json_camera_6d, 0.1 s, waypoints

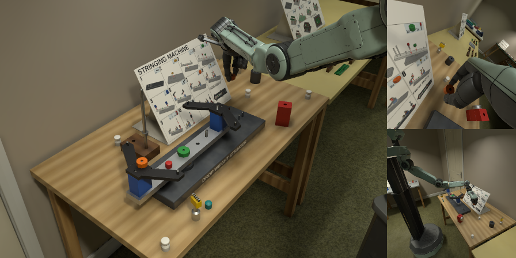R 155 -217 1536, -1 81 59, 59 -47 66, 15, tips 19 32 149, 21 78 151, 8 54 76, -13 52 67. Base. Camera 895, 1 -81 -59
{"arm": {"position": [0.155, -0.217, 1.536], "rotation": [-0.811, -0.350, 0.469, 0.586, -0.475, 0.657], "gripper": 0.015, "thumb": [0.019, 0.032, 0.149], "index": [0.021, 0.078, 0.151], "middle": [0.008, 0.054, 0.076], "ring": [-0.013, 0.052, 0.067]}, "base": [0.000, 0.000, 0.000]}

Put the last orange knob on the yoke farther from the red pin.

{"arm": {"position": [0.155, -0.226, 1.529], "rotation": [-0.810, -0.352, 0.470, 0.587, -0.473, 0.657], "gripper": 0.000, "thumb": [0.021, 0.044, 0.146], "index": [0.022, 0.066, 0.148], "middle": [0.008, 0.054, 0.075], "ring": [-0.013, 0.052, 0.067]}, "base": [0.000, 0.000, 0.000]}
